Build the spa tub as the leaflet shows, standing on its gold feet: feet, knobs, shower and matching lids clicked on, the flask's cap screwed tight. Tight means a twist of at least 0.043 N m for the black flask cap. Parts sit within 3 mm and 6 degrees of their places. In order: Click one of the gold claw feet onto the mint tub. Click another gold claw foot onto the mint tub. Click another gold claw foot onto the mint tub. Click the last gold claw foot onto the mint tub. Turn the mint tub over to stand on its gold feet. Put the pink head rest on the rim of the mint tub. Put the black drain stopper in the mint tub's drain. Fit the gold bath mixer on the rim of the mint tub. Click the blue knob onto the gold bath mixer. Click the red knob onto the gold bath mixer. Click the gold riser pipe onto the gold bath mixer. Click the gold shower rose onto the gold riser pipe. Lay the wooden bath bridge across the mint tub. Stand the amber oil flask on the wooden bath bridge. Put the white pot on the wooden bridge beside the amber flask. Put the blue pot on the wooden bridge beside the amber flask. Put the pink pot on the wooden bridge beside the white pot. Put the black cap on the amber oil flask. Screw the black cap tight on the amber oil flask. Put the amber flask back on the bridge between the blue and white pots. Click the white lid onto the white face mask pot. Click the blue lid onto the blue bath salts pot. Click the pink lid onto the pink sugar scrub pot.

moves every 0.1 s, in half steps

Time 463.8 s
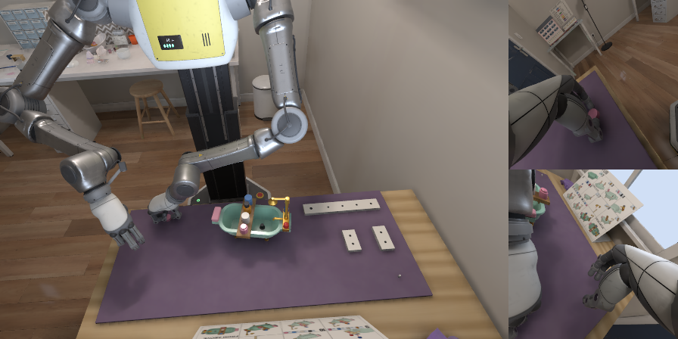C546 R404667348502600500563498422039t514523634i526578635m507579635r489544571e319598419 L413691380497600500600503505010t517467622i518430624m507453580r489456571e520615406

L506500502t500497499i501504498m500500498r500500498
L506494502t500497499i501505498m500500496r500500497
L502484502t500496499i501506499r500500497
R502498502 L500472500t500496499m500500497r500500497
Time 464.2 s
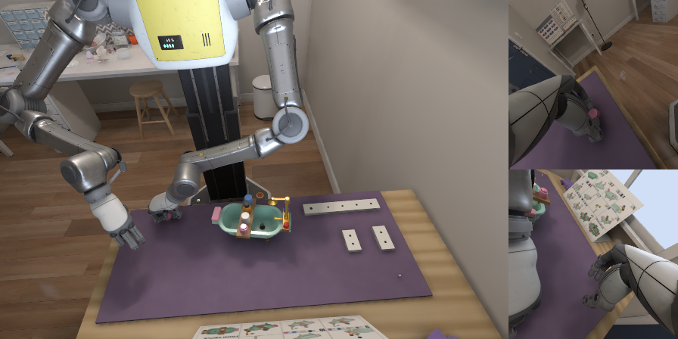C546 R404667348502600500563498422039t514523634i526578635m507579635r489544571e319598419 L414690380497600500600503505009t517467622i518431623m507453576r489456568e520615406

L504458500500504500500t500495499m500500497r500500497
L512444499500510500500t500495499m500500497r500500497
L525432494500516500500
L541424485500520500500m500500497r500499497
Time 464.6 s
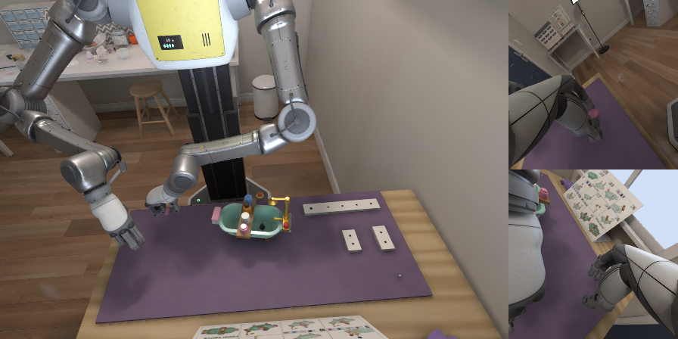C546 R404667348502600500563498422039t514523634i526578635m507579635r489544571e319598419 L416678379497600500600503499009t517467622i518431624m507453573r489456565e525608400

L558422479502522500500
L572428474502522500500
L583436468502522500500m500499498r500499499
L589444465502522498500
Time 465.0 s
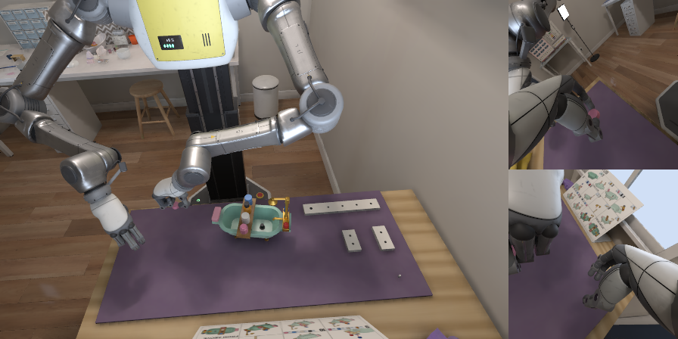C546 R404667348502600500563498422039t514523634i526578635m507579635r489544571e319598419 L431664373497600500598503483009t517467622i518431624m507453570r489455562e538589389

L595452461502522498500
L600458460502522498500
L600464460502522498500
L600470460502522500500
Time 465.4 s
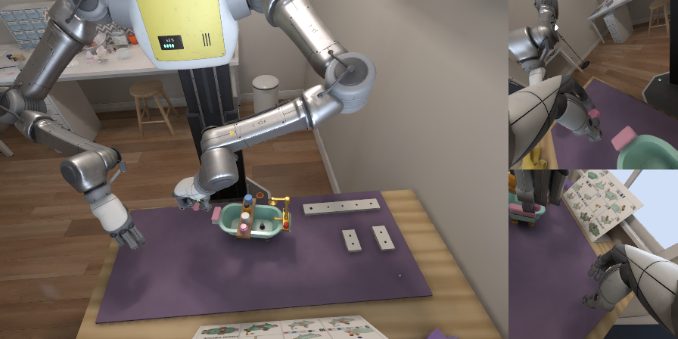C546 R404667348502600500563498422039t514523634i526578635m507579635r489544571e319598419 L448655366498600500595502469009t517467622i518431624m507452569r489454562e550572387

L602478460502524500500
L604484458502524498500e527474508
L600492460502524498500
L591502463500524498500
